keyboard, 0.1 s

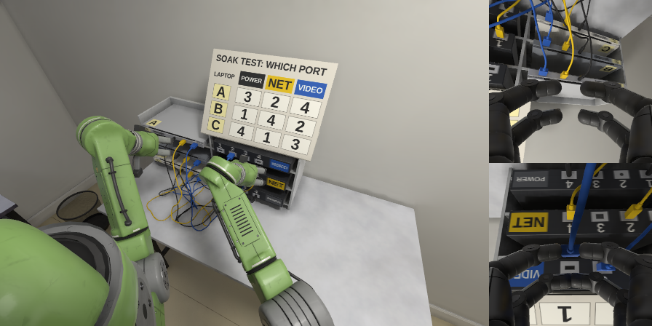R 27 505 526, 34 62 71, -91 1 42, 14, tips 18 -15 130, 18 16 130, -18 6 129, -18 -5 129. L -277 421 553, 6 66 74, -100 0 8, 18, tips 18 17 130, 18 -17 130, -18 -16 131, -18 17 131. Base. Head 25 41. Camera 1531, 0 66 75, 100 0 0

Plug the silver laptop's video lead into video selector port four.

R> x14 thumb 1 -2 2 index 0 2 3 middle 0 2 3 ring 0 -2 2 L> x1
